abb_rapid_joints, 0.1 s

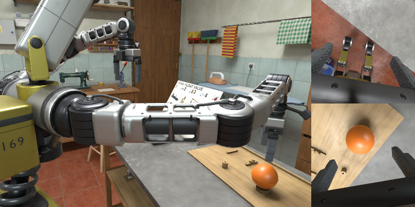R joints 94 64 -83 59 -94 100 68, 479 -522 165, -1 1 -100, -96 -29 0, 104. L joints 123 13 -87 79 120 -105 71, 404 15 348, 0 0 -100, 0 -100 0, 110. Torso joints 379. Base. Camera -221 -601 472, 77 58 -26, 60 -80 1
T_ROB_R: MoveAbsJ [93.9,63.8,-83.0,59.2,-93.6,100.1,68.2], vmax, fine, tool0;
T_ROB_R: g_MoveTo 104.1;
T_ROB_L: MoveAbsJ [122.6,13.1,-87.1,79.3,120.0,-105.0,71.2], vmax, fine, tool0;
T_ROB_L: g_MoveTo 110.0;
Set_torso [379.3];
Set_base [0.0,0.0,0.0];

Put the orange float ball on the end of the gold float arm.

T_ROB_R: MoveAbsJ [92.0,62.2,-83.4,55.8,-94.0,97.5,66.3], vmax, fine, tool0;
T_ROB_L: MoveAbsJ [122.6,13.2,-87.0,79.3,120.1,-105.0,71.2], vmax, fine, tool0;
